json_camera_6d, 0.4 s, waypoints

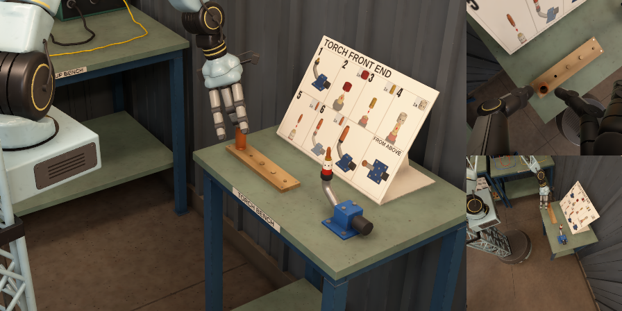R 16 -106 1958, 33 84 43, -10 48 -87, 39, tips 0 -32 176, 30 124 157, 0 30 178, -30 125 157. Base. Camera 1880, 1 -86 -51
{"arm": {"position": [0.016, -0.106, 1.958], "rotation": [0.940, -0.242, -0.241, -0.100, 0.480, -0.871], "gripper": 0.039, "thumb": [0.000, -0.032, 0.176], "index": [0.030, 0.124, 0.157], "middle": [0.000, 0.030, 0.178], "ring": [-0.030, 0.125, 0.157]}, "base": [0.000, 0.000, 0.000]}

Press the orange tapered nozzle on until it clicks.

{"arm": {"position": [0.017, -0.068, 1.980], "rotation": [0.940, -0.242, -0.241, -0.100, 0.480, -0.871], "gripper": 0.040, "thumb": [0.000, -0.032, 0.176], "index": [0.030, 0.124, 0.158], "middle": [0.000, 0.029, 0.178], "ring": [-0.030, 0.126, 0.156]}, "base": [0.000, 0.000, 0.000]}
